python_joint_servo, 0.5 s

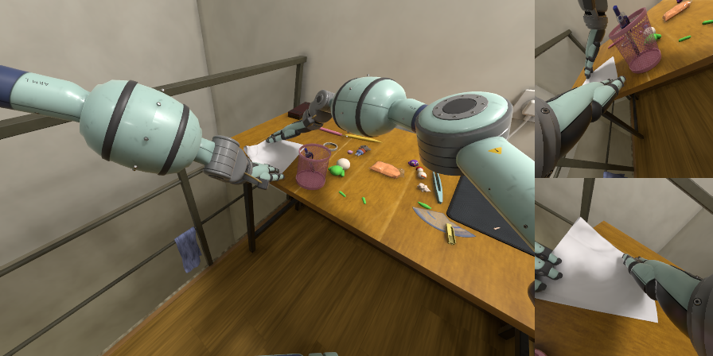R joints 98 14 -121 41 -43 47 152, 742 -106 733, -8 4 -100, 75 66 -3, 30, tips 55 104 74, 26 143 97, 5 154 100, -17 143 97. L joints 116 19 -128 108 57 -40 84, 546 0 724, 4 -2 -100, -89 45 -4, 30, tips 55 -104 74, 27 -144 97, 4 -153 102, -18 -145 97. Torso joints 167. Camera 129 -3 1125, 78 -3 -62, -4 -100 0
right.servo_j([1.710, 0.241, -2.103, 0.715, -0.749, 0.814, 2.659])
right.gripper.move(0.030)
right.move_thumb(0.055, 0.104, 0.074)
right.move_index(0.026, 0.143, 0.097)
right.move_middle(0.005, 0.154, 0.100)
right.move_ring(-0.017, 0.143, 0.097)
left.servo_j([2.022, 0.327, -2.236, 1.892, 1.000, -0.691, 1.470])
left.gripper.move(0.030)
left.move_thumb(0.055, -0.104, 0.074)
left.move_index(0.027, -0.144, 0.097)
left.move_middle(0.004, -0.153, 0.102)
left.move_ring(-0.018, -0.145, 0.097)
torso.move(0.167)

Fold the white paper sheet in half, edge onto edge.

right.servo_j([1.656, 0.113, -2.084, 0.490, -0.726, 0.973, 2.583])
right.gripper.move(0.023)
right.move_thumb(0.056, 0.104, 0.074)
right.move_middle(-0.003, 0.139, 0.114)
right.move_ring(-0.018, 0.145, 0.097)
left.servo_j([1.984, 0.342, -2.195, 1.872, 1.069, -0.725, 1.379])
left.gripper.move(0.015)
left.move_middle(0.006, -0.139, 0.115)
